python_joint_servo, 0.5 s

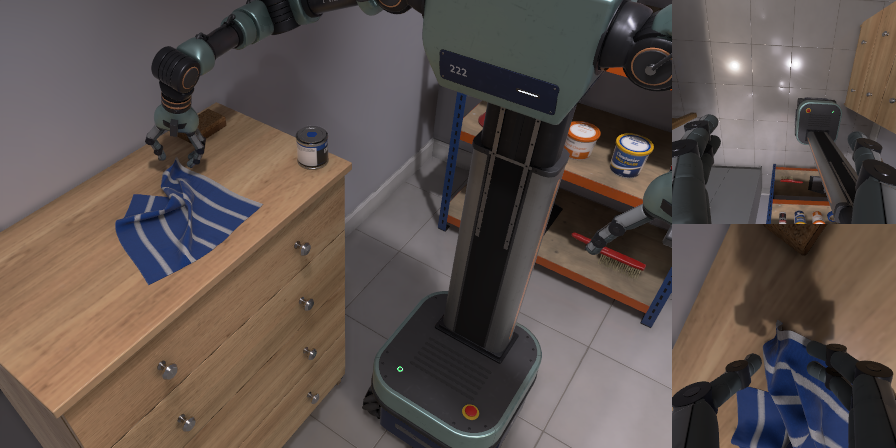R joints -2 68 97 54 -90 -123, 422 -585 55, 3 -24 -97, -63 75 -20, 45, tips 0 -32 145, 12 31 147, -12 31 147. L joints -7 141 118 -45 61 -70, 411 361 287, 0 0 -100, 0 -100 0, 126, tips 0 75 145, 12 -74 147, -12 -74 147. Torso joints 811. Camera 1059 356 854, -58 -45 -68, -60 80 -1
right.servo_j([-0.036, 1.194, 1.690, 0.951, -1.570, -2.152])
right.gripper.move(0.045)
right.move_thumb(0.000, -0.032, 0.145)
right.move_index(0.012, 0.031, 0.147)
right.move_middle(-0.012, 0.031, 0.147)
left.servo_j([-0.129, 2.464, 2.064, -0.787, 1.072, -1.226])
left.gripper.move(0.126)
left.move_thumb(0.000, 0.075, 0.145)
left.move_index(0.012, -0.074, 0.147)
left.move_middle(-0.012, -0.074, 0.147)
torso.move(0.811)

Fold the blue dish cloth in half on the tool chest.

right.servo_j([0.279, 1.058, 1.463, 1.018, -1.789, -2.108])
right.gripper.move(0.046)
right.move_index(0.012, 0.031, 0.146)
right.move_middle(-0.012, 0.031, 0.146)
